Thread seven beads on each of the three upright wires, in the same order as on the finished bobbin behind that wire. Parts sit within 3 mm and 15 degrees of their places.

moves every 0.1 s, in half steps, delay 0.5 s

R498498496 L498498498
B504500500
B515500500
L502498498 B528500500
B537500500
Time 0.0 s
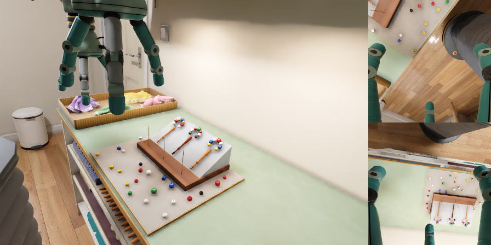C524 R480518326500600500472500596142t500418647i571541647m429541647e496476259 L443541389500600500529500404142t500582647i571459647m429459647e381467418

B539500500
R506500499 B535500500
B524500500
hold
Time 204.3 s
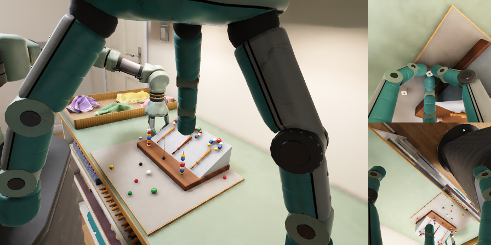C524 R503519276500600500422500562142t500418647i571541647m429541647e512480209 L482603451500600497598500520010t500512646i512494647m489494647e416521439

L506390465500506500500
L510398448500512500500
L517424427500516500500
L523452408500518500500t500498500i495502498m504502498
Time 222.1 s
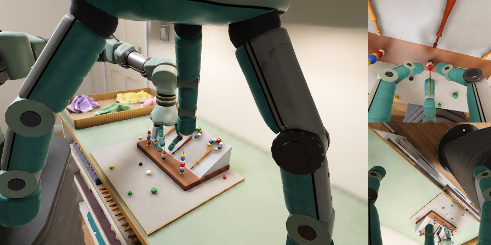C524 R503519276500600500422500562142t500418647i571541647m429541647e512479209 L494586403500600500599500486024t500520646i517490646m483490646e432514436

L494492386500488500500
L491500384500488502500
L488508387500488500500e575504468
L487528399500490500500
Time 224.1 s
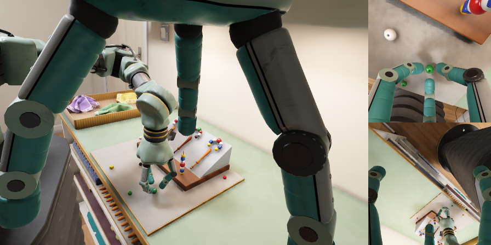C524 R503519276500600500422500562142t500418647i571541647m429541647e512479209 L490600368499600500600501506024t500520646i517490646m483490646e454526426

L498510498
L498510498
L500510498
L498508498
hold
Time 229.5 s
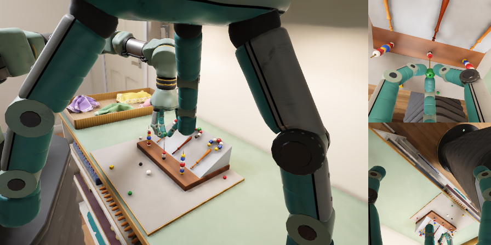C524 R503519276500600500422500562142t500418647i571541647m429541647e512479209 L494576403500600500599500486013t500515646i512493646m488493646e432511436

L498536498
L498538498e506514499
L498538498
L498534498
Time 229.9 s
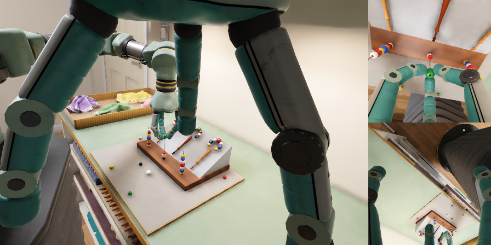C524 R503519276500600500422500562142t500418647i571541647m429541647e512479209 L494579403500600500599500486013t500515646i513493646m488493646e432512436

L498528498
L500518500
L500510500
hold
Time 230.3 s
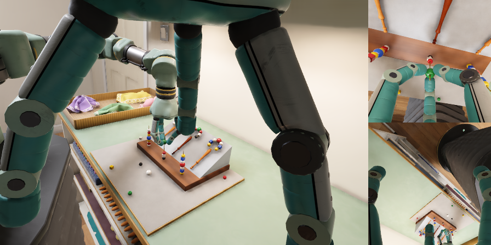C524 R503519276500600500422500562142t500418647i571541647m429541647e512479209 L493585403500600500599500486013t500515646i513493646m488493646e432515436

hold
hold
Li498501499m501501500
Lt500499500i499500500
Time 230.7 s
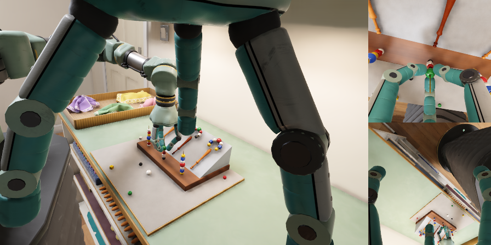C524 R503519276500600500422500562142t500418647i571541647m429541647e512479209 L493590403500600500599500486013t500515646i513493646m488493646e433516436

Lt500501500i501500500m499500500
Lt500502500i502499500m498499500
Lt500504500i503499500m497498500
Lt500503500
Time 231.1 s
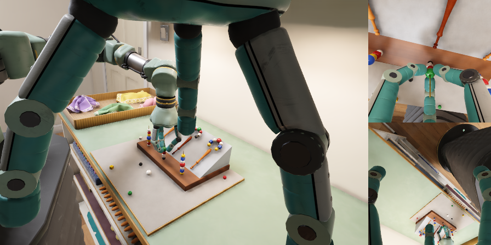C524 R503519276500600500422500562142t500418647i571541647m429541647e512479209 L494590403500600500599500486013t500515646i512493646m488493646e433517436

Li503498500
Lt500501500m498499500
hold
Lm499499500
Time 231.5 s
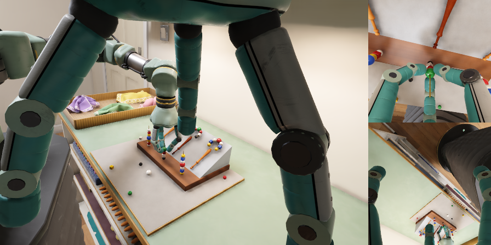C524 R503519276500600500422500562142t500418647i571541647m429541647e512479209 L494590403500600500599500486016t500517646i514493646m486492646e433517436

hold
hold
L498492498
L498488498
L498478498
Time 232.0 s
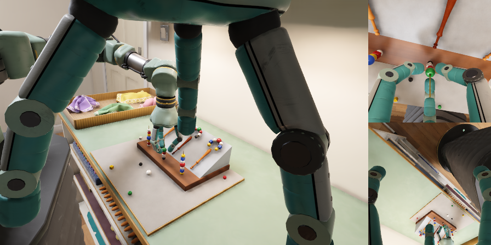C524 R503519276500600500422500562142t500418647i571541647m429541647e512479209 L494590403500600500599500486023t500519646i517491646m483491646e433517436

L498468498
L498452496
L498440496
L499426496500504500500
L507420495500508502500
L532432486500516502500
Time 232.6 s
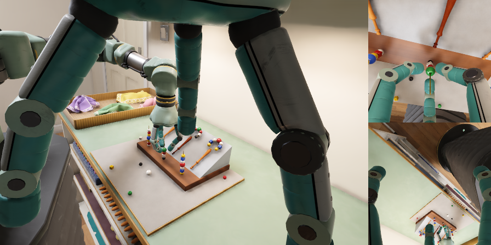C524 R503519276500600500422500562142t500418647i571541647m429541647e512479209 L494588403500600500599500486023t500520646i517491646m483490646e432515436

L561452474500524502500
L584476465501530504500
L598490461502532504500t500496500i497501500m503502500
L602498459502534504500t500498499i498501499m503502499
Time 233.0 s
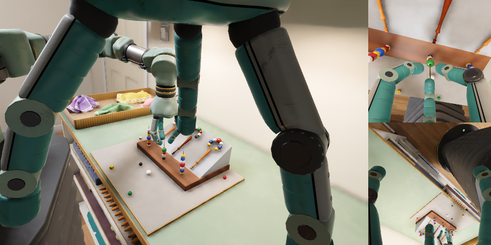C524 R503519276500600500422500562142t500418647i571541647m429541647e512479209 L494581403500600500599500485023t500520646i517491646m483490646e432512436

L602502459502534502500t500497499i496502499m504502499
L602500459502534502500t500499500i500500501m501500500
L604498459502534500500t500498500i497501499m503502499
L604496459502534500500t500500501i500500501m500500501
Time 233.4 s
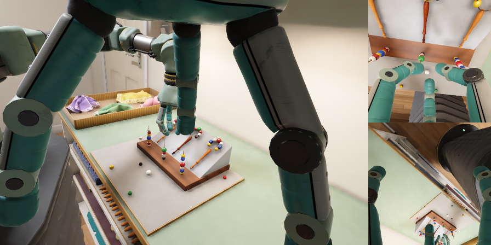C524 R503519276500600500422500562142t500418647i571541647m429541647e512479209 L501572400499600500597501474023t500520646i517491646m483490646e440507433

L604498459502534502500t500499500i497502499m502502499
L602506461502534502500t500500501i500500501m499499501
L596520462502534502500
L577548472502534502500
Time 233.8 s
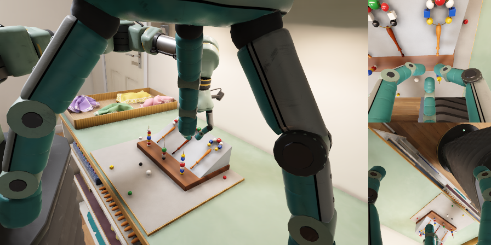C524 R503519276500600500422500562142t500418647i571541647m429541647e512479209 L518572394497600502590504457017t500516646i514492646m486492646e457506423

L552572483502534502500
L526584497502534502500
L509584505502532500500
L495576509500526500500
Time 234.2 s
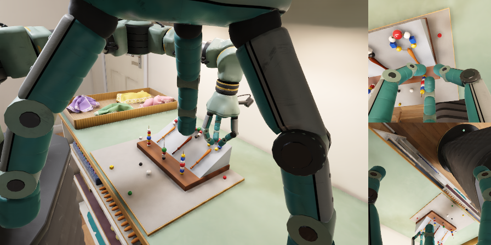C524 R503519276500600500422500562142t500418647i571541647m429541647e512479209 L535573387495600503580506440014t500516646i513493646m487493646e472505410

L491568507500518500500
L491556509500510500500
L493546507
L495530507
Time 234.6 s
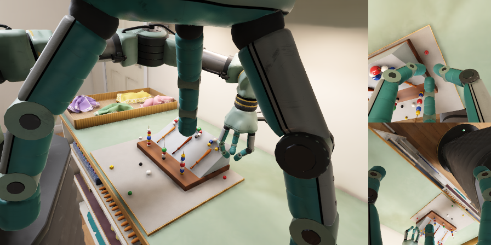C524 R503519276500600500422500562142t500418647i571541647m429541647e512479209 L546584384494600506565508425016t500516647i513492647m487492646e482513399

L497520504
L496508502
L496504501
hold
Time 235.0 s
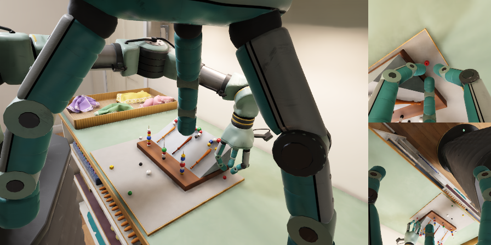C524 R503519276500600500422500562142t500418647i571541647m429541647e512479209 L545594385495600506557508419016t500516647i513492647m487492646e482518399

hold
hold
L496500501
L494504501
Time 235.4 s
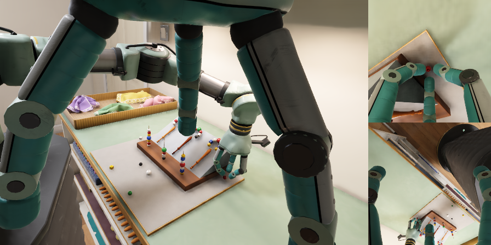C524 R503519276500600500422500562142t500418647i571541647m429541647e512479209 L545599386495600506557508418016t500516647i513492647m487492646e482521399

L492510503
L492512503
L494514503
L496512501
L498508500
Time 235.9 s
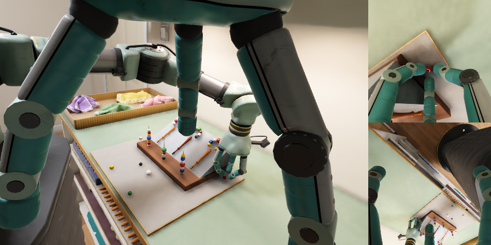C524 R503519276500600500422500562142t500418647i571541647m429541647e512479209 L545599386495600506557508418016t500516647i513492647m487492646e482521399

L498504498
hold
Lt500501500
Lt500499499i499501499m501501499
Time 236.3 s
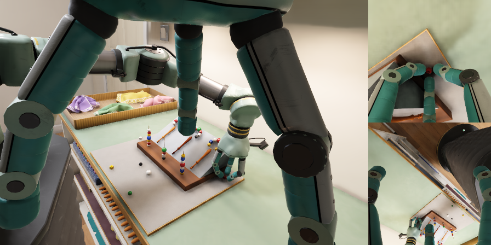C524 R503519276500600500422500562142t500418647i571541647m429541647e512479209 L544602387495600506557508418016t500516647i513492647m487492646e481523399

Lt500497499i496503498m504503498
L496500501
Li497502499m503502499
hold
Lt500499500
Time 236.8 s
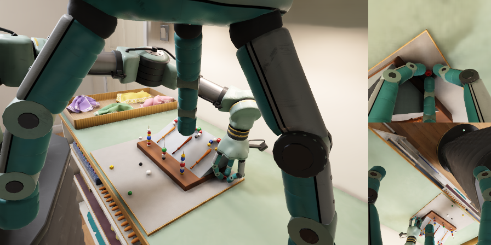C524 R503519276500600500422500562142t500418647i571541647m429541647e512479209 L545603387495600506557508418015t500515646i513492647m487492646e481524399

hold
Li498500500
Lm502500500
hold
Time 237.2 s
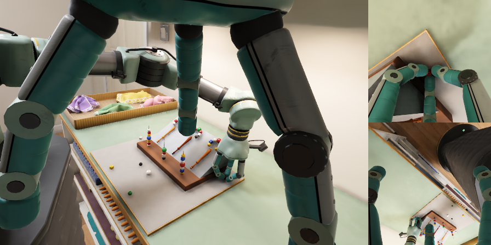C524 R503519276500600500422500562142t500418647i571541647m429541647e512479209 L544603387495600506557508418008t500512645i511494645m489494645e481524399

Lt500499500i498501499
Lm502501499
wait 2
L498496498
L498494498
L500492498
L499490496
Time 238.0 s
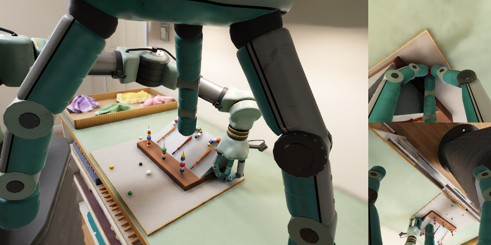C524 R503519276500600500422500562142t500418647i571541647m429541647e512479209 L544603387495600506557508418007t500511646i510495645m490495645e481524399

L501490496i498501499
L501492494
L501494496
Lt500499500i499500500m501500500
Lt500501501i502498502m498499502
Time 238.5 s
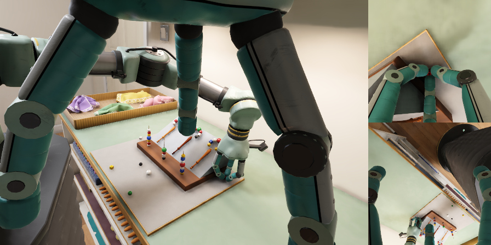C524 R503519276500600500422500562142t500418647i571541647m429541647e512479209 L545603386495600506557508418007t500511646i510495645m490495645e482523399

Lt500499500i499500500m501500500
hold
Lt500501501i501499501m499499501
Lt500506501i505497502m495497502
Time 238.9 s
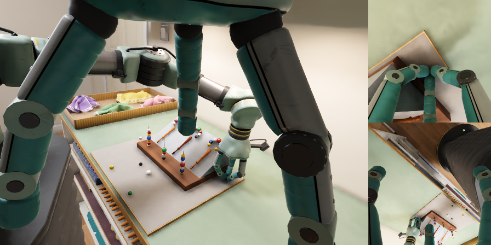C524 R503519276500600500422500562142t500418647i571541647m429541647e512479209 L545602386495600506557508418004t500510645i508496644m491495645e482523398

hold
hold
Li502499500m498499500
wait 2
L496496499500500498500
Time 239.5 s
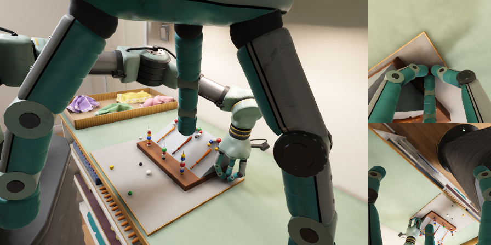C524 R503519276500600500422500562142t500418647i571541647m429541647e512479209 L545602386495600506557508418012t500514647i512493647m488493647e482523398

L496496501496500497500
L496496501493500495500
L494496503491500493500
hold
L494496503495500495500
L496496501496500497500
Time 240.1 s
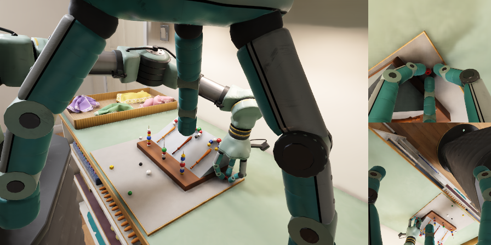C524 R503519276500600500422500562142t500418647i571541647m429541647e512479209 L545602386496600506557507418016t500516647i514492647m486492647e482523399

hold
hold
L498498500
hold
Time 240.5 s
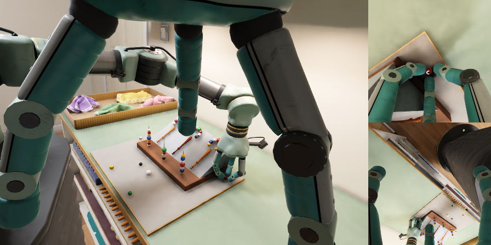C524 R503519276500600500422500562142t500418647i571541647m429541647e512479209 L545602386498600502557503418016t500516647i514492647m486492647e480523401

hold
L496500501
L496502501
L496506502
L496506501
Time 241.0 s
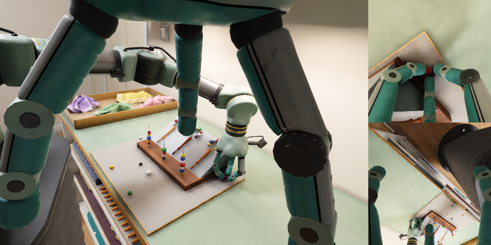C524 R503519276500600500422500562142t500418647i571541647m429541647e512479209 L545602386500600501557501418016t500516647i514492647m486492647e479524403

L496506501
hold
hold
Lt500496500i497502500m503502500
Lt500497499i496502498m504502498
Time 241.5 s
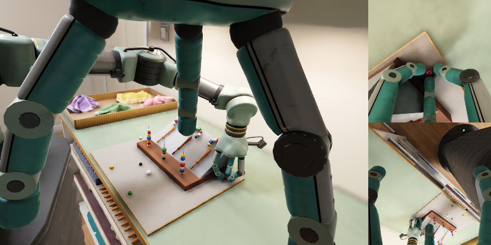C524 R503519276500600500422500562142t500418647i571541647m429541647e512479209 L545602387500600501557501418016t500516647i514492647m486492647e479524403

Lt500496499i495503498m505503498
Lt500497499i496502498m504503498
Lm503502499
hold
hold
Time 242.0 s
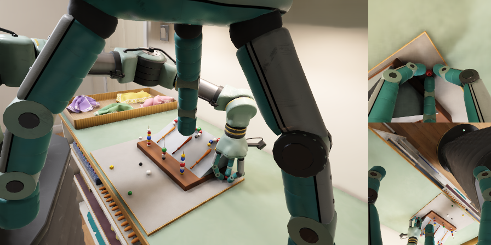C524 R503519276500600500422500562142t500418647i571541647m429541647e512479209 L545603386500600500557501418012t500513647i512493646m488493647e479525403

L498496500
L498494498
L499490496
L499486494
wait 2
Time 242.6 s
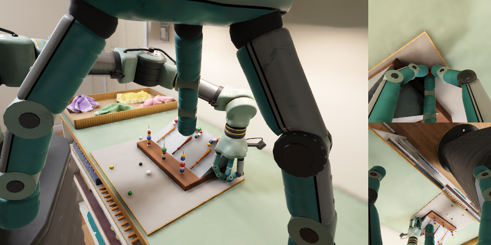C524 R503519276500600500422500562142t500418647i571541647m429541647e512479209 L545603386500600500557501418007t500512646i510494645m490494646e479525403

hold
hold
L498490498m503501499
L500482498
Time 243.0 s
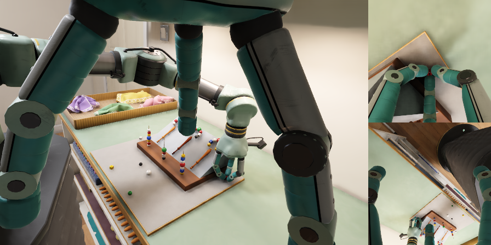C524 R503519276500600500422500562142t500418647i571541647m429541647e512479209 L545602386499600501557501418007t500512646i510494645m490494646e479524403

L501468496
L501454494
L501434492
L497418492
L493404491
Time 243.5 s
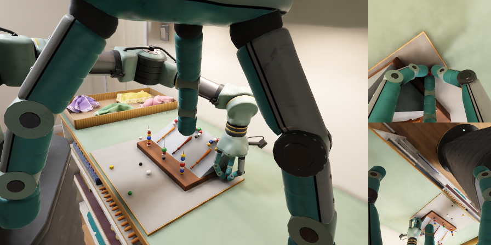C524 R503519276500600500422500562142t500418647i571541647m429541647e512479209 L545601386499600501557501418007t500512646i510494645m490494646e479523403

L485394490
L473392491500492500500
L458400499500482500500
L433428515500470500500
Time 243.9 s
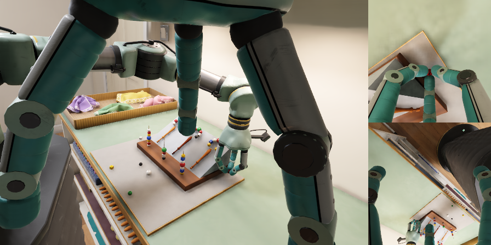C524 R503519276500600500422500562142t500418647i571541647m429541647e512479209 L546594385500600501557501418007t500512646i510494645m490494646e479520403

L411458527500464500500
L396484539500460502500
L393494544498458500500
L391500546498458502500
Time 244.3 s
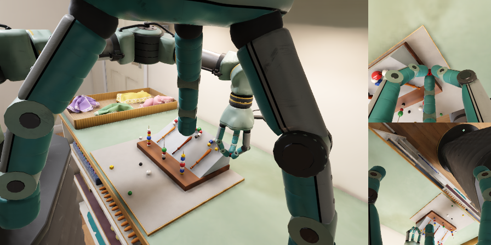C524 R503519276500600500422500562142t500418647i571541647m429541647e512479209 L544578384500600501559501419007t500512646i510494645m490494646e477510405

L393502544500458500500
L397504543500460502500
L400502541500458502500
L406500538500458502500
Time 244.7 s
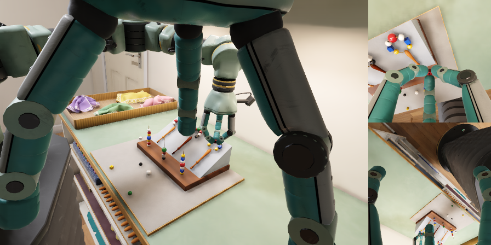C524 R503519276500600500422500562142t500418647i571541647m429541647e512479209 L528571389500600501576501435007t500512646i510494645m490494646e464504418

L410498534500458500500
L419500528500460500500
L431502525500460500500
L448510517500468502500
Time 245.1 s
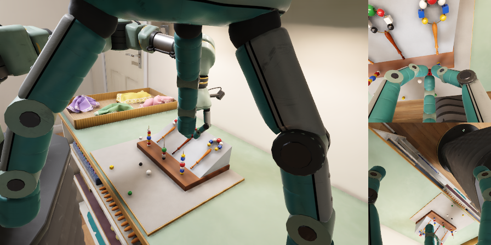C524 R503519276500600500422500562142t500418647i571541647m429541647e512479209 L511572396500600500589500454007t500512646i510494645m490494646e449505428

L465516510500476502500
L480516503
L490512499
L496508497
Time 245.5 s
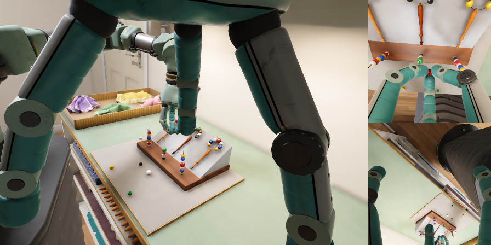C524 R503519276500600500422500562142t500418647i571541647m429541647e512479209 L498572402500600500597500475007t500512646i510494645m490494646e436507434

hold
L499500496t500498499
L499498496
hold
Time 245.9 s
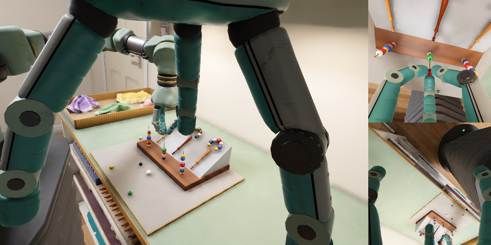C524 R503519276500600500422500562142t500418647i571541647m429541647e512479209 L494575403499600500599501486007t500512646i510494645m490494646e432509435

hold
hold
hold
hold
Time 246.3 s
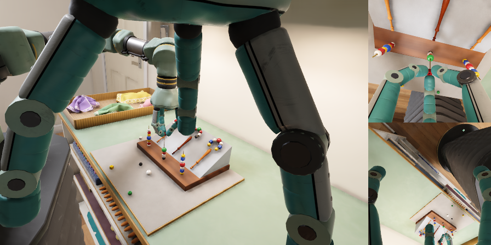C524 R503519276500600500422500562142t500418647i571541647m429541647e512479209 L494576403499600500599501486007t500512646i510494645m490494646e432509435

hold
L500498498
L499500496
L499502496
L498504498t500499499
L498506500
L498508500
L498512500
L498518498
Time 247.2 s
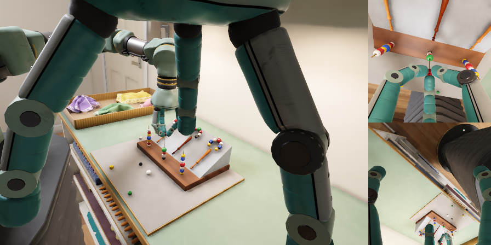C524 R503519276500600500422500562142t500418647i571541647m429541647e512479209 L494576403499600500599501486007t500511646i510494645m490494646e432509435

L496524499
L496528499
L496530499
L498528498500500498500
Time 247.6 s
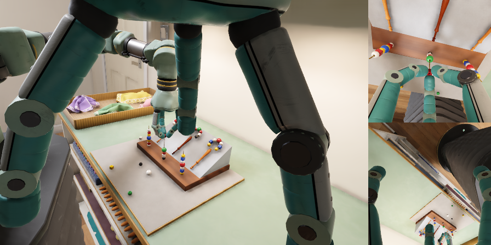C524 R503519276500600500422500562142t500418647i571541647m429541647e512479209 L494577403499600500599501486007t500512646i510494645m490494646e432510435

L498524498
L500518498
L500510498
hold
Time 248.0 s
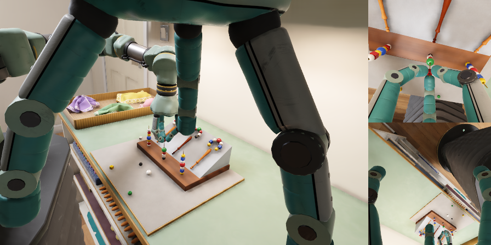C524 R503519276500600500422500562142t500418647i571541647m429541647e512479209 L494582403499600500599501486007t500512645i510494645m490494646e433512435

hold
L500498498
hold
hold
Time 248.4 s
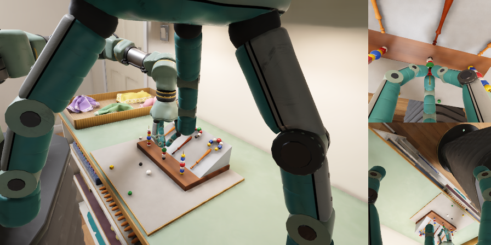C524 R503519276500600500422500562142t500418647i571541647m429541647e512479209 L494586403499600500599501486007t500512645i510494645m491494646e433514436

hold
Lt500499500m502501499
Li499500500m501500500
Lt500501500i501500500m499500500
Lt500502500i502499500m498499500
Lt500504500i503498500m497498500
Lt500505500i504497500m496498500
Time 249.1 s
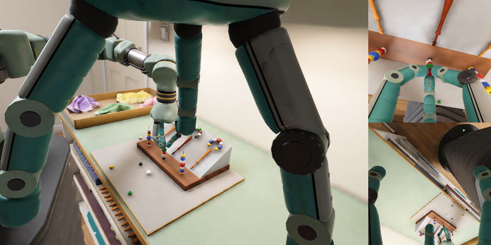C524 R503519276500600500422500562142t500418647i571541647m429541647e512479209 L494586403500600500599500486007t500512645i510494645m491494646e433515436

Li504497500m495497500
Lt500503501i504498501
Lt500502501m497498501
hold
